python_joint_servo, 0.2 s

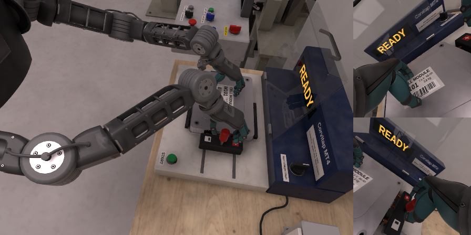R joints 79 3 -72 53 -138 72 -130, 727 14 95, 1 -1 -100, 100 0 1, 49, tips 15 15 124, 21 79 125, 4 79 125, -12 80 122. L joints 58 27 -43 71 35 -73 27, 728 233 49, 0 0 -100, -100 -1 0, 63, tips 15 -8 125, 21 -85 126, 4 -85 125, -12 -86 122. Torso joints 381. Base. Camera 625 -429 710, -7 61 -79, 99 16 4
right.servo_j([1.383, 0.052, -1.249, 0.926, -2.403, 1.262, -2.277])
right.gripper.move(0.049)
right.move_thumb(0.015, 0.015, 0.124)
right.move_index(0.021, 0.079, 0.125)
right.move_middle(0.004, 0.079, 0.125)
right.move_ring(-0.012, 0.080, 0.122)
left.servo_j([1.009, 0.475, -0.750, 1.244, 0.612, -1.269, 0.472])
left.gripper.move(0.063)
left.move_thumb(0.015, -0.008, 0.125)
left.move_index(0.021, -0.085, 0.126)
left.move_middle(0.004, -0.085, 0.125)
left.move_ring(-0.012, -0.086, 0.122)
torso.move(0.381)
base.move(0.000, 0.000, 0.000)

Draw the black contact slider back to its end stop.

right.servo_j([1.382, 0.055, -1.249, 0.931, -2.404, 1.262, -2.275])
right.move_thumb(0.015, 0.014, 0.124)
right.move_middle(0.004, 0.080, 0.125)
left.servo_j([1.006, 0.475, -0.751, 1.246, 0.612, -1.270, 0.474])
